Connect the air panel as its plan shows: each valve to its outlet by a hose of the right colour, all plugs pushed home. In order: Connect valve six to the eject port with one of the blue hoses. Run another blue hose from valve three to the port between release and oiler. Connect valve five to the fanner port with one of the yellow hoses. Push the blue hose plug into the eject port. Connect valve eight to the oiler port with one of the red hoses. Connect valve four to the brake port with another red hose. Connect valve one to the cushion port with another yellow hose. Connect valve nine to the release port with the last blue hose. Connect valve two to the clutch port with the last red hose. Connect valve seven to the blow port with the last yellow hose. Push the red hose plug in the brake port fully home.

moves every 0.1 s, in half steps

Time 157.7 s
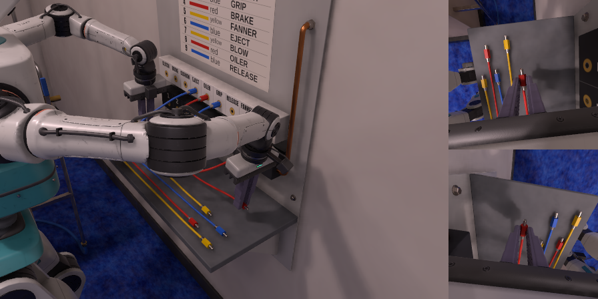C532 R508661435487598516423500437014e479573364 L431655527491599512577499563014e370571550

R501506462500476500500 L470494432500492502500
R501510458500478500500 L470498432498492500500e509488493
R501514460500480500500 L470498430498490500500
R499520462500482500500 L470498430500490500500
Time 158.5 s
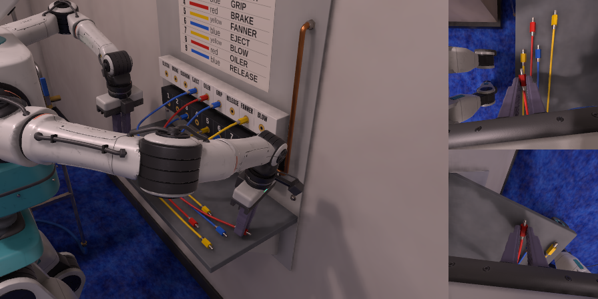C532 R508671420483598512444500417014e477577358 L418654499489599511569500573014e375568546

R500514496500498500506 L493500483
L498500494
hold
hold
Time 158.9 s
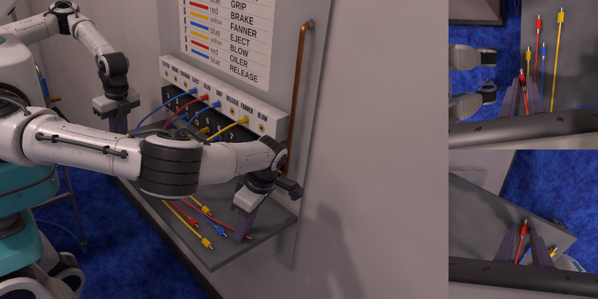C532 R508672420483598511445500417021e477578358 L417654496489599510568500573014e376569546

R500500500
R500500500500498498500
R500500500495498490500
R502500498491498483500
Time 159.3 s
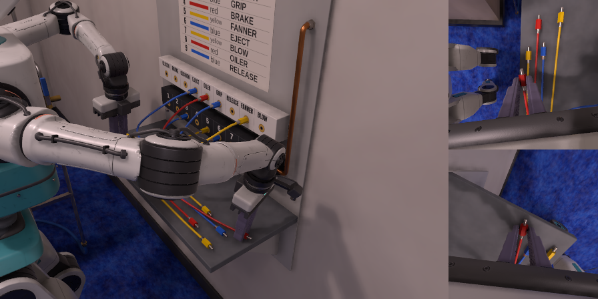C532 R508672420486598510445500416020e477577358 L417654496489599510568500573014e376569546

R502500500486500477500
R500502500482500475500e503480512
R500500500482500473500
R502498498482500471500
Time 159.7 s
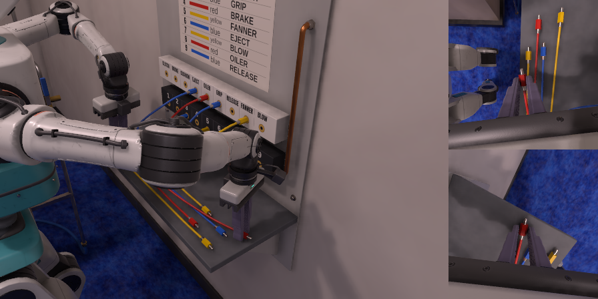C532 R508673419504600497446500416020e477574360 L417654496489599510568500573014e376569546

R502498498484500473500e505502516
R502496498484500473500e505506518
R502498498484500475500
R502496500486500477500
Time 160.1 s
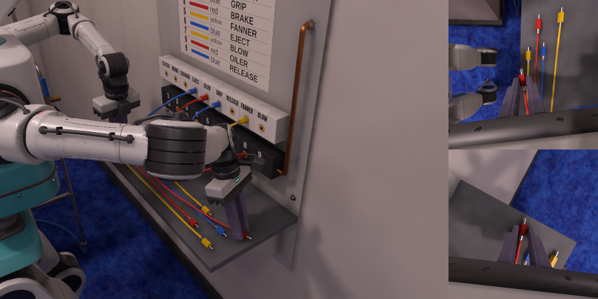C532 R509672419524596484446500416020e479574364 L417654496489599510568500573014e375569546

R502496500489500483500
R502498500493500489500
hold
hold
